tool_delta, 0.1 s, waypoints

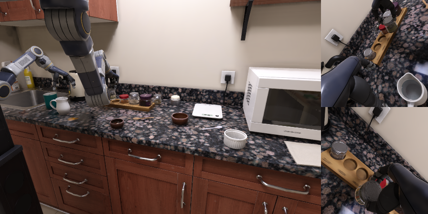R -322 277 1084, 0 100 -1, 24 1 97, 47, tips 14 14 125, 24 76 126, 5 77 125, -10 43 56, -22 42 50. L -612 258 1071, 1 100 -2, -81 -1 -58, 95, tips 15 9 124, 24 -101 125, 6 -102 125, -10 -40 66, -21 -39 60. Base. Camera 409, 0 35 94, 100 1 0

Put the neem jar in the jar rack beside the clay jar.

R547552503499500502486t504536490i497480496m500481494r500500500l500500500 L499500500500500500501t500500500m500500500r500499500l501500499 B500500500
